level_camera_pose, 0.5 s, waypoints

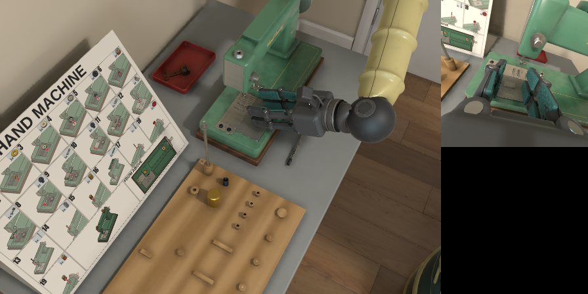R 86 750 622, -79 41 46, 50 0 86, 42. Base. Camera 840, -1 82 57, 100 1 0
R521687406421541546550500586042 B500500500

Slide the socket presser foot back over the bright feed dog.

R527686421417528549551500586042
